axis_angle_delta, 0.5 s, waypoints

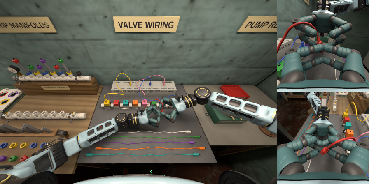R 375 -113 144, -16 88 -44, 98 17 -1, 22, tips 18 -20 109, 19 19 109, -19 19 109, -19 -19 109. L 375 -132 123, 16 -99 5, -99 -16 6, 0, tips 19 6 108, 19 -5 108, -19 -5 110, -19 5 110. Base. Head 0 49. Camera 131 -1 590, 66 0 -75, 0 -100 0

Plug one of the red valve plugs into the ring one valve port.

right position: 0.0 -0.3 0.0; rotation: -0.98 -0.22 0.00 4.3; gripper: 2.2; thumb: 0.0 0.0 0.0; index: 0.0 0.0 0.0; middle: 0.0 0.0 0.0; ring: 0.0 0.0 0.0
left position: 0.0 0.2 -0.3; rotation: 0.39 0.92 0.00 4.0; gripper: 1.4; thumb: 0.0 1.2 0.1; index: 0.0 -1.3 0.1; middle: 0.0 -1.4 -0.1; ring: 0.0 1.3 -0.1
